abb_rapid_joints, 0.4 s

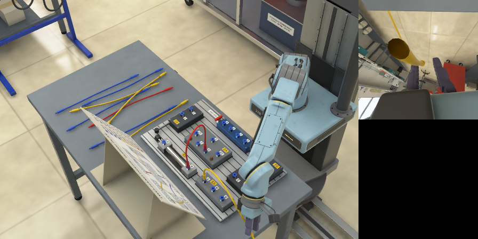R joints -38 50 -11 60 8 47 89, 681 421 141, 39 35 -85, -89 -8 -44, 28. Torso joints 455. Base. Camera 1202 881 1398, -37 -56 -74, -80 60 -5
MoveAbsJ [-37.9,50.0,-10.8,60.5,7.9,46.7,89.4], vmax, fine, tool0;
g_MoveTo 27.9;
Set_torso [455.3];
Set_base [0.0,0.0,0.0];

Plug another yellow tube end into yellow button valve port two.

g_MoveTo 1.2;
Set_base [0.0,-0.2,0.0];
